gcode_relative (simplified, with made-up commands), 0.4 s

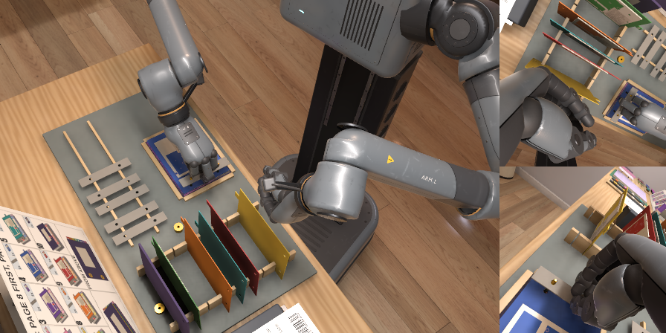R 393 -102 60, -4 7 -100, 25 97 6, 2, tips 18 39 122, 24 52 122, 6 62 125, -14 43 57. L 432 85 258, -50 -79 -36, -34 -20 92, 5, tips 17 -36 124, 24 -58 124, 6 -58 124, -14 -58 121. Camera 903 356 1091, -47 -31 -83, -63 78 6

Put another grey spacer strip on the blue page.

T1 G91 G1 X0.0 Y-0.1 Z0.0 A0.0 B0.0 C0.0 S14.8
T1 M100 (thumb) -2.2 -19.5 4.9
T1 M100 (index) 0.9 13.0 2.5
T1 M100 (middle) 0.0 13.2 3.1
T1 M100 (ring) -0.1 -3.0 7.1
T2 G91 G1 X0.0 Y-0.1 Z0.0
